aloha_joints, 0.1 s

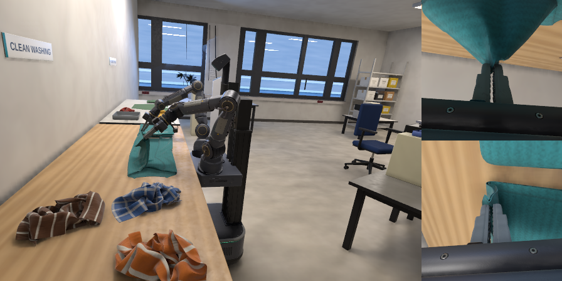R joints 11 7 11 111 -35 33 -71, 497 -266 879, 54 0 -84, -84 0 -54, 3. L joints -63 -9 -37 123 -74 48 73, 449 223 962, 75 16 -64, -21 98 0, 3. Torso joints 339. Base. Camera 378 1498 1318, -21 -94 -28, -98 20 7
[-1.094, -0.161, -0.643, 2.153, -1.284, 0.840, 1.271, 0.03, 0.184, 0.122, 0.198, 1.940, -0.615, 0.571, -1.236, 0.03, 0.339, 0.000, 0.000, 0.000]

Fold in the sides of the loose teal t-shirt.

[-1.085, -0.171, -0.651, 2.151, -1.286, 0.833, 1.254, 0.00, 0.168, 0.128, 0.200, 1.941, -0.636, 0.575, -1.202, 0.06, 0.339, 0.000, -0.005, 0.000]
